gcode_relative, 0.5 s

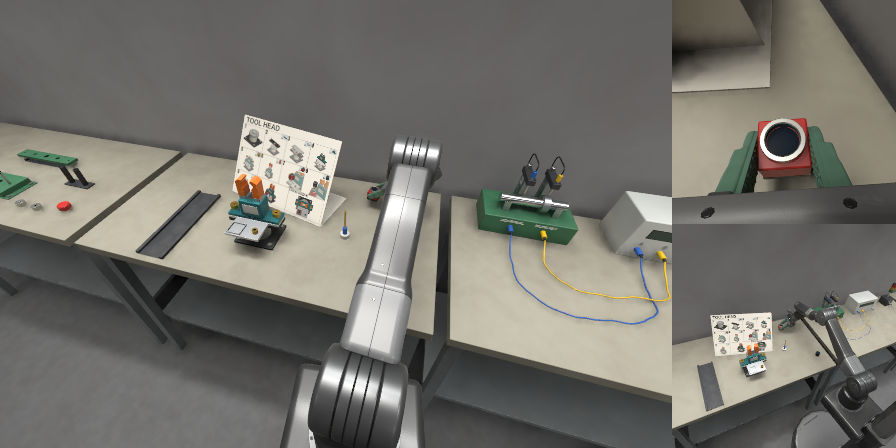R 825 0 57, 26 72 -64, 94 -34 0, 39. Base. Camera -84 10 736, 72 11 -68, 14 -99 0

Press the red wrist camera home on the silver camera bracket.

G91 G1 X0.0 Y0.0 Z0.0 A0.0 B0.0 C0.0 S0.0
M100 (base) -15.4 121.2 -9.4
